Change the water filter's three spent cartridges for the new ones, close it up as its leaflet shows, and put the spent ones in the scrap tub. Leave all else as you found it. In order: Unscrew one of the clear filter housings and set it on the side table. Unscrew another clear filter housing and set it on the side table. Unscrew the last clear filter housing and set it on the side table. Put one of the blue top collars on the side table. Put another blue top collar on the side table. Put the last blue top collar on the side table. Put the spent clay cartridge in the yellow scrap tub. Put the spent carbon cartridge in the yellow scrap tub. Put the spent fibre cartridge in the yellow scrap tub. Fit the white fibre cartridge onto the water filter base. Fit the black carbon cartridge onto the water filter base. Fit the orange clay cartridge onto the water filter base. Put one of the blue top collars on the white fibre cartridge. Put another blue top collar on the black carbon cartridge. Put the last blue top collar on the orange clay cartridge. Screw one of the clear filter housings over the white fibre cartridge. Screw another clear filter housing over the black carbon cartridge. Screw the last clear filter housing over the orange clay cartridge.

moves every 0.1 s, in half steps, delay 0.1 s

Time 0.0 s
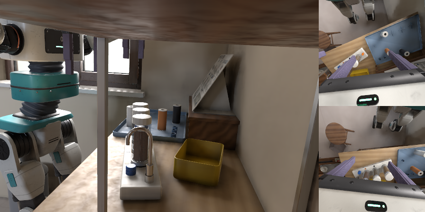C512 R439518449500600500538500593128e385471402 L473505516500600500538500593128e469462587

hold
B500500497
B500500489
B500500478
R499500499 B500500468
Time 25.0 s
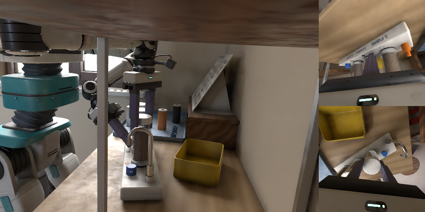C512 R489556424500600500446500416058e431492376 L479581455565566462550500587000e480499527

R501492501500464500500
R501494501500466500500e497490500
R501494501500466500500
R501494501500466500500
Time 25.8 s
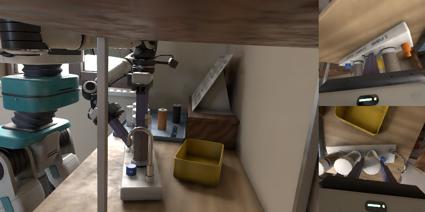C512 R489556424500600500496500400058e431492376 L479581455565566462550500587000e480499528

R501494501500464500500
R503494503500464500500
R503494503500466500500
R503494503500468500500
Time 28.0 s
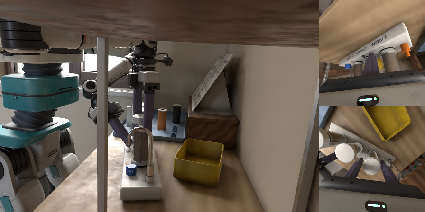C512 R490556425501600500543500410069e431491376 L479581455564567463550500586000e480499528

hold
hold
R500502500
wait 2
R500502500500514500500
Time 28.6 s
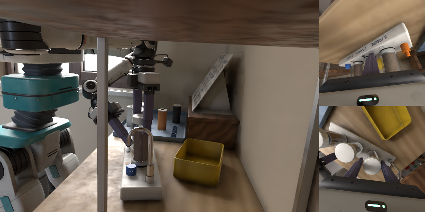C512 R489556425501600500542500409069e431492376 L479581455564567463550500587000e480499528

R500500500500530500500
R501500499500546500500
R501500499501560501500
R501502499501576501500
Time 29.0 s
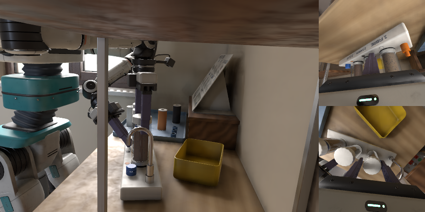C512 R489556424501600500523500403069e431492376 L479581455564567463550500587000e480499528

R500502500500590500500e500494500 Le500504500
R500500500500596500500
R503500500500596500500
R501502499500596500500
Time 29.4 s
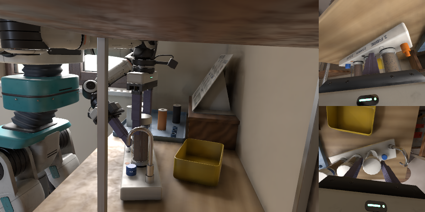C512 R489556424500600500460500408069e431492376 L479581455564567463550500587000e480499528

R501502499500596500500e501496501
R500500500500598500500
R501500501500598500500
R500500500499596501500
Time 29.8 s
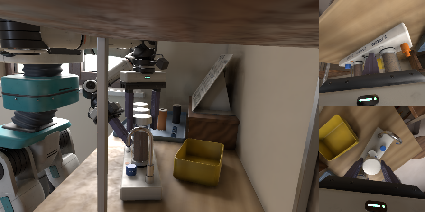C512 R489556424501600500409501459069e431491376 L479581455564567463550500587000e480499528

R501500499500596500500e501496501
R500500500500596500500
R500500500501596501500
R501502501501596501500
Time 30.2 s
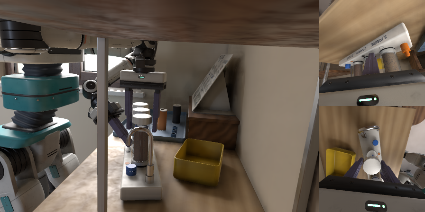C512 R489556424500600499405501531069e431491376 L479581455564567463550500587000e480499528

R501502501500596500500e500496500 Le500502500
R500500500500596500500
R501500499500596500500
R501502499500598500500
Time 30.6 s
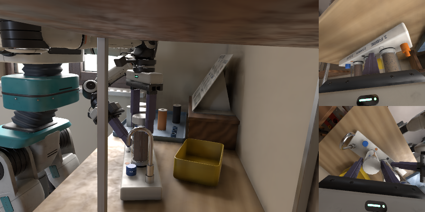C512 R489556424500600500449500586069e431491376 L479581455564567463550500587000e480498528

R500500500500598500500e501496501
R500500500501596501500
R501500501500596500500
R501502501500596500500e500496500 Le500504500
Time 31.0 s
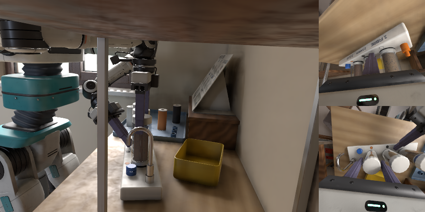C512 R489556424500600500520500598069e432491376 L479581455564567463550500587000e480498528

R501502501500596500500
R501500499500596500500
R501500499500596500500
R501500499500598500500e497498497
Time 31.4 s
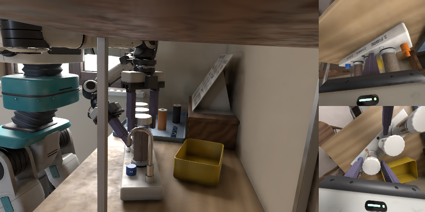C512 R489556425500600500580500559069e432491377 L479581455564567463550500587000e480498528

R501500499501594499500
R501500499500582500500
R500502500500568500500e500496500 Le500506500
R500502500500552500500
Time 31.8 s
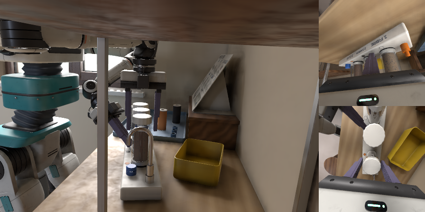C512 R489556424500600500600500494069e432491377 L479581455564567463550500587000e480498528

R501500499500536500500
R500498500501520501500
R500500500
R501502499500500500500
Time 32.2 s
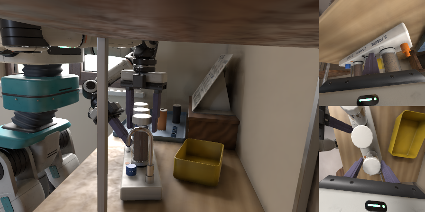C512 R489556425500600500594500466069e432490377 L479581455564567463550500587000e480498528

hold
R500502500500500500460
R500500500500500500460
R501500501500498500460
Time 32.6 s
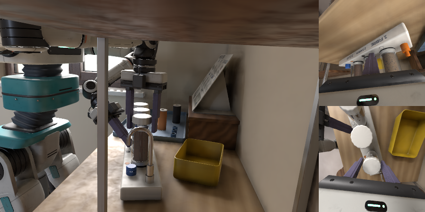C512 R489556424500600500594500465069e432490376 L479581455564567463550500587000e480498528

R501500501500498500460
R501500501500500500490
R500500500500500500490
R500500500500500500490
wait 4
R500500500500486500500
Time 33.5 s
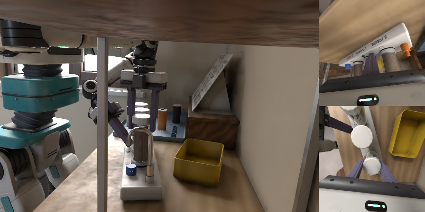C512 R489556425500600500594500466058e432490376 L479581455564567463550500587000e480498528

R500500500500470500500
R500500500500454500500
R503498500500440500500
R500498500500422500500e500496500
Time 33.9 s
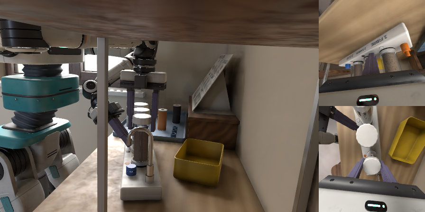C512 R489556425500600500599500486058e432491376 L479581455564567463550500587000e480498528

R500498500500410500500
R500498500500404500500
R500498500500402500500
R501498501500402500500e500498500
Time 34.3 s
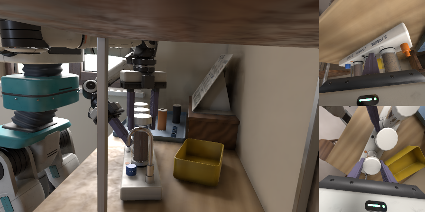C512 R489556424500600500592500540058e431491376 L479581455564567463550500587000e480498528

R501498501500402500500
R501498501500402500500
R501498501500402500500e500496500 Le500506500
R501498501500402500500
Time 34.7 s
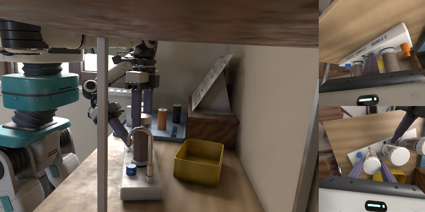C512 R489556424500600500540500592058e431491376 L479581455564567463550500587000e480498527

R501496501500402500500
R501496501500402500500
R501496501500404500500e501496501
R501496501500416500500
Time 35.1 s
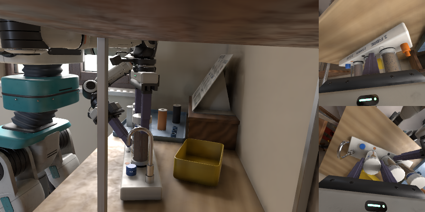C512 R489556424500600500459500591058e431491376 L479581455564567463550500587000e480498528

R501496501500430500500
R501496501500448500500
R501496501500462500500
R501496501500480500500
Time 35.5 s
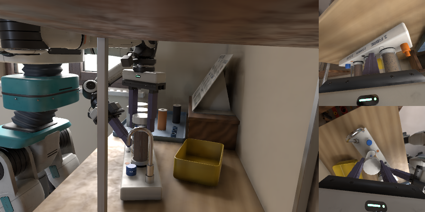C512 R489556424500600500418500558058e431491376 L479581455564567463550500587000e480498528

hold
hold
R501496501500486500500
R501496501500470500500
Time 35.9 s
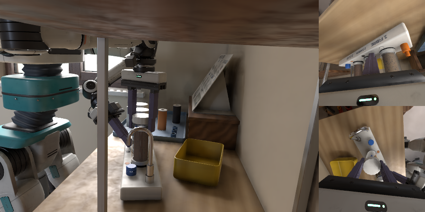C512 R489556424500600500414500550058e431492376 L479581455564567463550500587000e480498528

R500496503500454500500
R500496503500438500500e501494501
R500496503500420500500 Le500508503
R500496503500408500500
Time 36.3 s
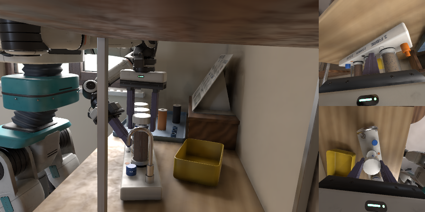C512 R489556424500600500402500519058e431491376 L479581455564567463550500587000e480498527

R500496503500402500500e501494501
R500496503500400500500
R500496503500400500500
R500494503500400500500
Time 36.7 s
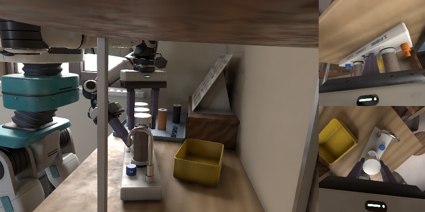C512 R489556424500600500414500450058e431491376 L479581455564567463550500587000e480498528

R500494503500400500500
R500494503500402500500e500494500 Le500504500
R499494501500402500500
R499494501500402500500
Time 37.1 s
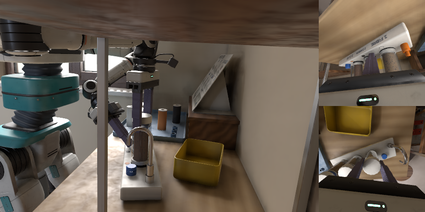C512 R489555424500600500471500404058e431492376 L479581455564567463550500587000e480499528

R499494501500414500500
R499494501500430500500
R499494501500446500500e500494500
R500494500500462500500
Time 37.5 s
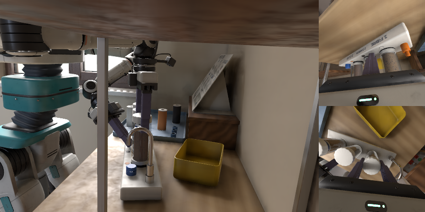C512 R489555424500600500528500404058e432492376 L479581455564567463550500587000e480499528

R500494500500480500500
hold
hold
R500496500500500500515
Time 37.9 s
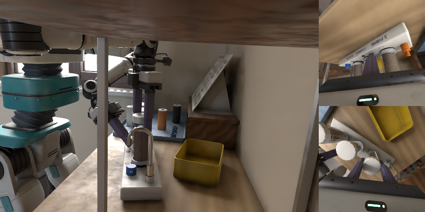C512 R489555424500600500550500413058e432492376 L479581455564567463550500587000e480498528

R500498500500500500511
hold
hold
R499504499
hold
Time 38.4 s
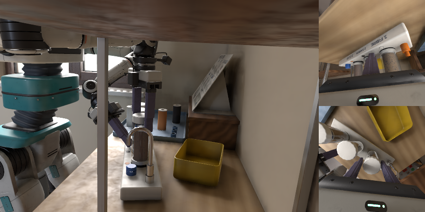C512 R489555425500600500550500414069e432491376 L479581455564567463550500587000e480498528

hold
hold
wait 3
R500500500500502500500
R500500500500514500500
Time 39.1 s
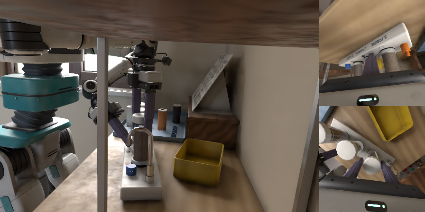C512 R489555424500600500550500413069e431492376 L479581455564567463550500587000e480498528

R501502499500530500500
R501502499500546500500
R501500501500560500500
R501498501500578500500e500492500 Le500504500
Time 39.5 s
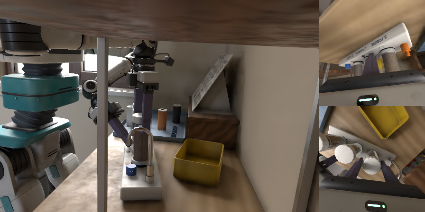C512 R489555424500600500531500405069e431492376 L479581455564567463550500587000e480498528

R500498500500592500500
R501500499500596500500
R501500499500598500500
R500502500500598500500e500496500
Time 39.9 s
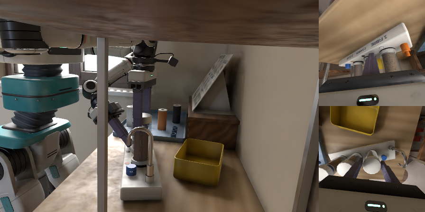C512 R489555424500600500475500403069e431491376 L479581455564567463550500587000e480499528

R501502501500598500500
R503500500500598500500
R503500500500598500500
R500500500500598500500e501496501
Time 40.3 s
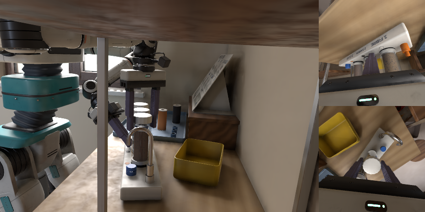C512 R489555424500600500412500453069e431491376 L479581455564567463550500587000e480498528

R500502500500598500500
R500500500500598500500
R500500500501598501500
R500502500501598501500e500496500 Le500504500
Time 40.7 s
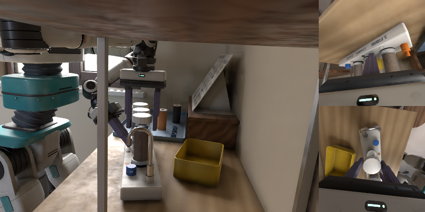C512 R489555424500600499403501526069e431491376 L479581455564567463550500587000e480498528

R500502500500598500500
R501500499500598500500
R503500500500598500500
R501502499500598500500e501496501
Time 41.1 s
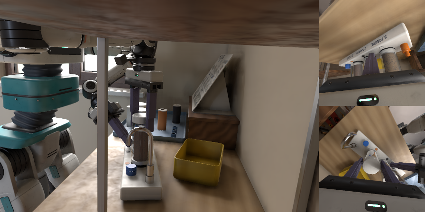C512 R489555424500600500446500584069e431491376 L479581455564567463550500587000e480498528

R500500500500598500500
R500500500500598500500
R500502500501598501500
R501502499501598501500e501496501
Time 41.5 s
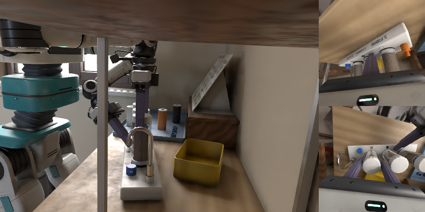C512 R489555424500600500518500598069e431491376 L479581455564567463550500587000e480498528

R501500499500598500500
R501500501500598500500
R500500500500598500500
R501500499500598500500e499494499 Le500504500
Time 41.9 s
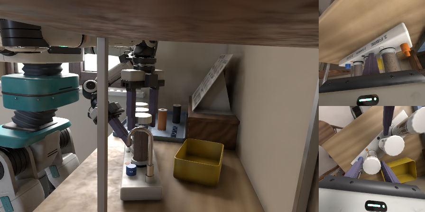C512 R489555425500600500580500560069e432491376 L479581455564567463550500587000e480498527

R501500499500596500500
R501500499500584500500
R501502501500570500500
R501502501500552500500
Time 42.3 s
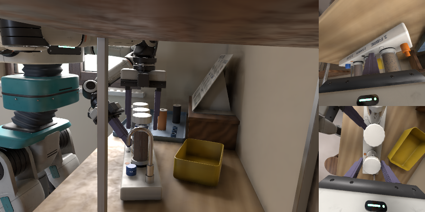C512 R489555424500600500600500495069e432490376 L479581455564567463550500587000e480498528

R501500501500536500500
R501500499500520500500
hold
hold
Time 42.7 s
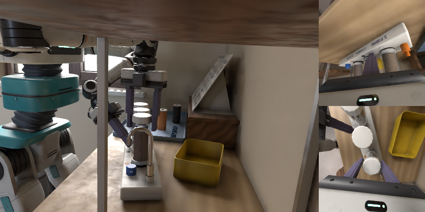C512 R489555425500600500594500466069e432490377 L479581455564567463550500587000e480498528

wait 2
R500502500500500500460
R500502500500500500460
R500500500500500500460
hold
R500500500500500500490
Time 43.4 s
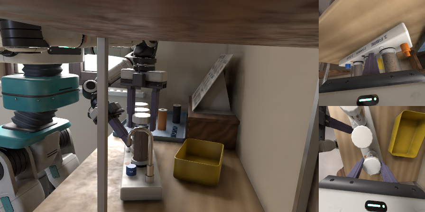C512 R489555425500600500594500465059e432491377 L479581455564567463550500587000e480498528

R500500500500500500490
R501500499500500500490
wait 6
R500500500500486500500
R500500500500472500500e500494500
R500500500500456500500
